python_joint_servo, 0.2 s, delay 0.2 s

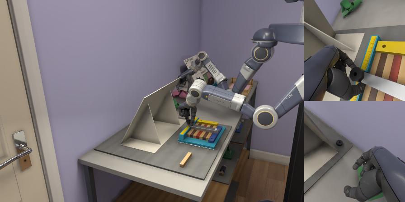R joints 43 33 15 99 23 -104 -16, 422 -487 163, 11 24 -97, 91 -42 0, 26, tips 15 18 125, 15 75 125, 6 43 74, -10 40 66, -21 39 60. L joints -26 49 -16 56 38 -77 -44, 492 -182 81, 0 1 -100, -10 100 1, 21, tips 16 -22 124, 15 -71 126, 7 -45 63, -10 -42 56, -22 -42 51. Torso joints 632. Base. Camera 903 924 596, -18 -93 -32, -98 20 -4
right.servo_j([0.756, 0.576, 0.253, 1.730, 0.398, -1.808, -0.285])
right.gripper.move(0.026)
right.move_thumb(0.015, 0.018, 0.125)
right.move_index(0.015, 0.075, 0.125)
right.move_middle(0.006, 0.043, 0.074)
right.move_ring(-0.010, 0.040, 0.066)
right.move_little(-0.021, 0.039, 0.060)
left.servo_j([-0.459, 0.859, -0.283, 0.974, 0.658, -1.341, -0.773])
left.gripper.move(0.021)
left.move_thumb(0.016, -0.022, 0.124)
left.move_index(0.015, -0.071, 0.126)
left.move_middle(0.007, -0.045, 0.063)
left.move_ring(-0.010, -0.042, 0.056)
left.move_little(-0.022, -0.042, 0.051)
torso.move(0.632)
base.move(0.000, 0.000, 0.000)

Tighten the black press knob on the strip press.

right.servo_j([0.756, 0.576, 0.253, 1.728, 0.397, -1.806, -0.285])
right.gripper.move(0.027)
left.servo_j([-0.606, 0.719, -0.300, 1.218, 0.000, -1.299, 0.316])
left.gripper.move(0.024)
left.move_thumb(0.015, -0.020, 0.124)
left.move_index(0.015, -0.073, 0.125)
left.move_middle(0.006, -0.044, 0.073)
left.move_ring(-0.010, -0.040, 0.062)
left.move_little(-0.021, -0.039, 0.059)
